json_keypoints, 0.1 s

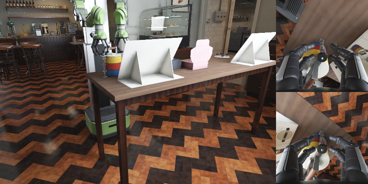R 617 -207 991, -1 0 -100, -80 -60 1, 39, tips 18 -28 146, 18 27 146, -18 27 146, -18 -28 146. L 565 -24 990, 0 0 -100, 80 59 0, 40, tips 18 28 147, 18 -28 147, -18 -28 147, -18 28 146. Base. Camera 1823 -597 1160, -82 46 -34, 49 87 -2
{"right": {"points": [617.4, -206.2, 1111.4, 640.4, -189.0, 991.2, 593.1, -224.4, 991.6], "thumb": [18.1, -27.6, 146.1], "index": [18.4, 27.5, 146.2], "middle": [-18.4, 27.4, 146.3], "ring": [-18.4, -27.6, 146.0]}, "left": {"points": [564.5, -24.1, 1110.3, 589.1, -5.8, 990.5, 540.8, -41.6, 990.2], "thumb": [18.4, 28.3, 146.6], "index": [18.4, -27.8, 146.5], "middle": [-18.4, -28.1, 146.8], "ring": [-18.4, 28.1, 146.4]}, "base": [0.0, 0.0, 0.000]}

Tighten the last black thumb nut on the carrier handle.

{"right": {"points": [617.0, -206.3, 1111.3, 640.0, -189.1, 991.1, 592.8, -224.4, 991.5], "index": [18.4, 27.6, 146.2], "middle": [-18.4, 27.6, 146.3], "ring": [-18.4, -27.7, 145.9]}, "left": {"points": [565.2, -25.0, 1110.4, 590.0, -6.6, 990.6, 541.3, -42.6, 990.3], "thumb": [18.6, 29.1, 146.1], "index": [18.4, -27.9, 146.4], "middle": [-18.4, -28.4, 146.8], "ring": [-18.4, 27.8, 146.4]}, "base": [0.1, 0.0, 0.000]}
